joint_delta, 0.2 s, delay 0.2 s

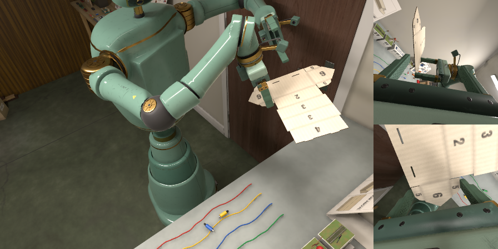R joints 92 18 -63 89 120 -125 73, 521 -42 1252, 28 19 -94, 60 -80 1, 103. L joints 95 63 -89 118 -27 3 6, 508 112 1328, 54 -84 0, -31 -20 93, 110. Torso joints 435. Base. Camera 726 -659 1737, -48 56 -68, 83 55 -13

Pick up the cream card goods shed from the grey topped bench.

R480460521511403541539498 L497499501500500500499500 T501 B500500500
